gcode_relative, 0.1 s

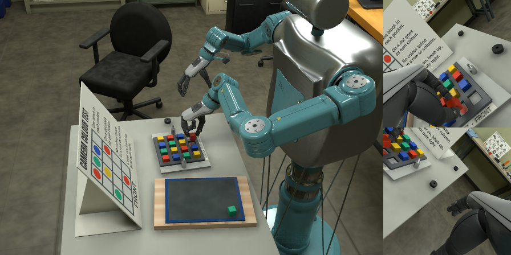R 353 -323 78, -11 0 -99, 99 0 -11, 96, tips 15 -12 123, 21 106 124, 4 106 125. L 448 -77 59, -1 0 -100, -100 9 1, 8, tips 15 -30 124, 16 -61 125, 7 -45 63. Base. Camera 837 1112 1024, -25 -76 -60, -95 30 2

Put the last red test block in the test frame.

T2 G91 G1 X0.0 Y-0.1 Z-2.1 A0.0 B0.0 C0.2 S0.0
